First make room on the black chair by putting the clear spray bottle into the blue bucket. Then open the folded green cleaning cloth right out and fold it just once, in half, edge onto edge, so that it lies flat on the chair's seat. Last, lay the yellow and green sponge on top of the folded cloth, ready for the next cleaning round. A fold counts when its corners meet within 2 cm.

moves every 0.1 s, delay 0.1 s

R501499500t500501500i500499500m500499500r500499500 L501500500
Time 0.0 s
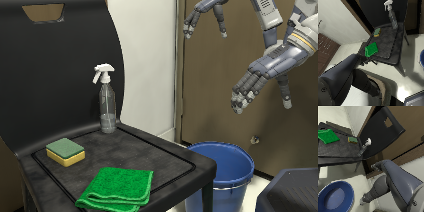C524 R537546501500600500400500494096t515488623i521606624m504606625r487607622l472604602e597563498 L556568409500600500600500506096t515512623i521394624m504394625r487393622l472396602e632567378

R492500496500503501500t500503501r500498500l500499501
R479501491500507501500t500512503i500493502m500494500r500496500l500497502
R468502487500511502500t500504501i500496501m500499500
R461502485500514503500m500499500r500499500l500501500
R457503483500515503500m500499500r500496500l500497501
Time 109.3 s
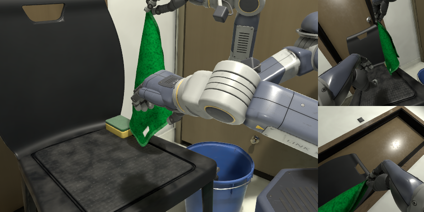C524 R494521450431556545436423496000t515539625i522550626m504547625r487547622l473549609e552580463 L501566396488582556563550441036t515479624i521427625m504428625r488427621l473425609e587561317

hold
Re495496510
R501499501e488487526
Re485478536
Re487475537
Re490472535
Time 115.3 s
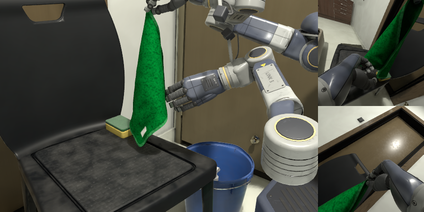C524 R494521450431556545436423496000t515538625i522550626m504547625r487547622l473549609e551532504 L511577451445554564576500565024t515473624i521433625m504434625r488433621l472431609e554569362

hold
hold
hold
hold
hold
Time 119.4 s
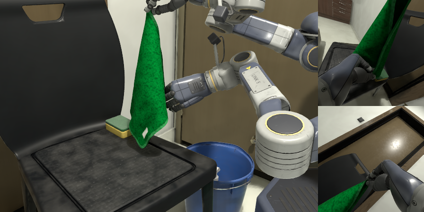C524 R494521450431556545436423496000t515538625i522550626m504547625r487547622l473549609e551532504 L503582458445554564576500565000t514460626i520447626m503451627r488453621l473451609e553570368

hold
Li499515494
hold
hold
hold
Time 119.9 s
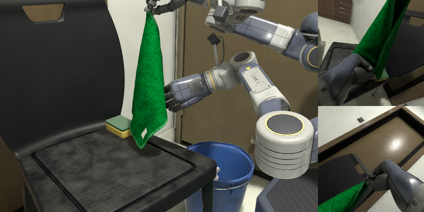C524 R494521450431556545436423496000t515538625i522550626m504547625r487547622l473549609e551532504 L503582458445554564576500565000t514459626i522447626m503451627r488453621l473451609e553570368

hold
hold
hold
hold
hold
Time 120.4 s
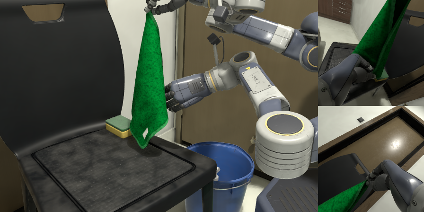C524 R494521450431556545436423496000t515538625i522550626m504547625r487547622l473549609e551532504 L503582458445554564576500565000t514459626i522447626m503451627r488453621l473451609e553570368

hold
hold
hold
hold
hold
L504498497
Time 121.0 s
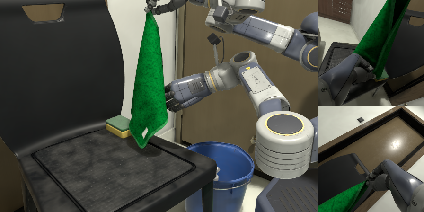C524 R494521450431556545436423496000t515538625i522550626m504547625r487547622l473549609e551532504 L503582458445554564576500565000t514459626i522447626m503451627r488453621l473451609e553570368

R500498500498500500500 L507497493498501500500
R496497501493500500500 L510494485495502499500
R493497501489500501500 L512491477492503497500e503488480
R489498501486500501500 L509488470488504496500e504482474
R485499502484500501500 L503486464486505495500e507481470
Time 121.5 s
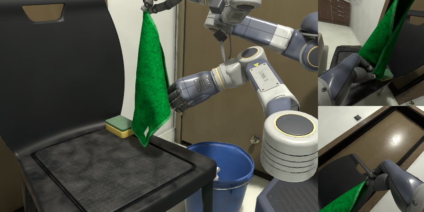C524 R492520450430561538437423506000t515538625i522550626m504547625r487547622l473549609e550533504 L508579450449561560578504562000t514459626i522447626m503451627r488453621l473451609e554567363

R482500503484500501500 L496486462486505494500e510481468
R481500503485500502500 L490484463486505494500e511479471
R481501503486500502500 L484484465487504495500
R481502504487500501500 L481483467487504496500
R481502503488500501500 L478483468487505497500
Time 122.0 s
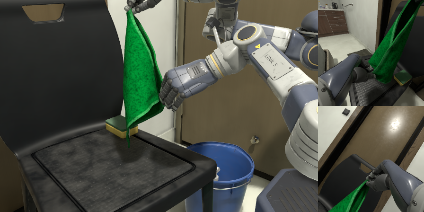C524 R481521451429568519438427528000t514538625i522550626m504547625r487547622l473549609e548539504 L503572429461580546584511553000t514459626i522447626m503451627r488453621l473451609e559556347

R481501503487500501500 L475482471488505498500
R480504503487500501500 L473482473487505499500
R479506503487500501500 L472482475486506500500e504480498
R479508503487500501500e498512497 L471483476485507501500
R479508503488500501500e498510497 L470483478484507503500
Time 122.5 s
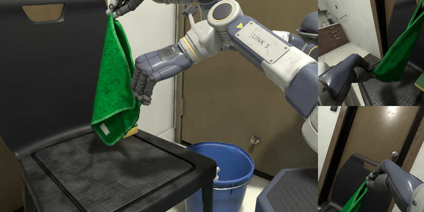C524 R469524452428569502439435546000t514538625i522550625m504547625r487547622l473549609e547546502 L488563413467590527590521539000t514459626i522447626m503451627r488453621l473451609e562547342

R478510502488500501500e498511497 L469484481484507505500
R477512502487500501500e498513496 L468485482485507505500
R477512503487500502500e498511497 L467484483488507506500
R477513503488500502500 L466484485490507507500
R477513502488500501500 L465485487492507508500
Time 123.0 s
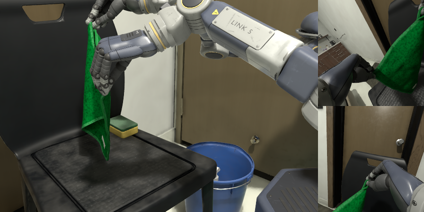C524 R456530453427566486440447560000t514539625i522550625m504547625r487547622l473549609e546552501 L469554402462592508591536519000t514459626i522447626m503451627r488453621l473451609e562541345

R477515502488500501500 L464486489494507508500
R477516502489500501500 L464486490494506509500
R477517502489500501500 L464487493494506509500
R478516501490500501500 L467489496495505509500
R481515501492500501500 L472491498497504508500
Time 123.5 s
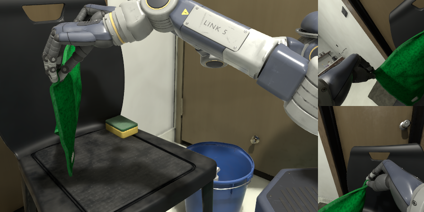C524 R442540454426561472441460570000t514539625i522550625m504547625r487547622l473549609e545558498 L448546396449586502586551503000t514459626i522447626m503451627r488453621l473451609e558541351

R487511501494500501500 L481494499498503506500
R493507501 L489497500498501504500
R498502500 L496498501
R500500500499501500500 L500499501
hold
